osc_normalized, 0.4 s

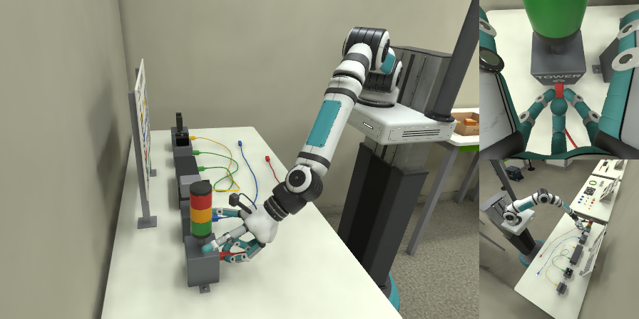R 710 422 59, 69 -2 -72, -61 -56 -57, 91, tips 0 -125 123, 111 -36 130, 8 12 147, 12 -17 93, -14 -3 146. Base. Camera 838 958 597, -24 -86 -46, -97 24 5

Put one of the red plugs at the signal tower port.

[0.003, -0.001, 0.001, 0.000, 0.000, 0.000, -0.19, 0.000, -0.006, -0.006, 0.000, 0.000, 0.000, 0.063, 0.093, 0.039, 0.000, 0.000, 0.000, -0.103, -0.031, 0.034, 0.000, 0.000, 0.000]
